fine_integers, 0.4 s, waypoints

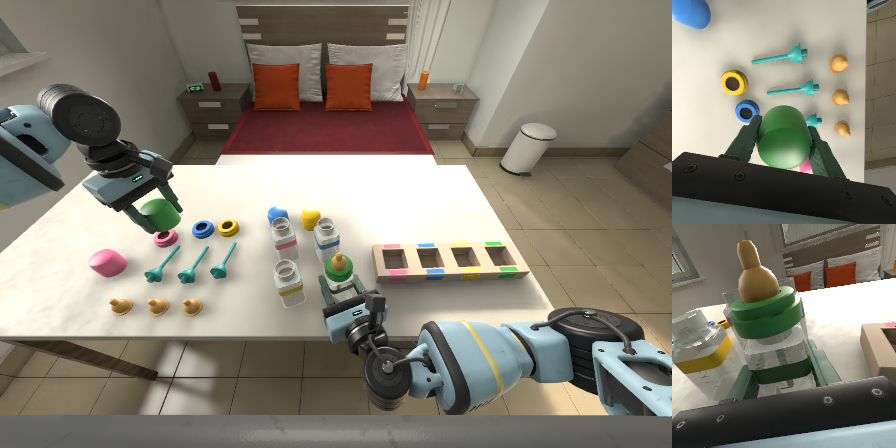R 449 0 54, 91 37 -17, 37 -93 0, 51. L 532 360 156, -1 -1 -100, -90 44 0, 55. Base. Head 0 49. Camera 198 0 513, 66 0 -75, 0 -100 0
44939,1,5382,-21915,-4174,-18433,5122,53168,35971,15571,16568,-26584,11,5516,0,0,0,10,8484

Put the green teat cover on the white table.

44951,-19,5390,-21915,-4178,-18448,4018,57354,50744,11359,12040,-29064,4,4354,-8,-7,1,14,8484
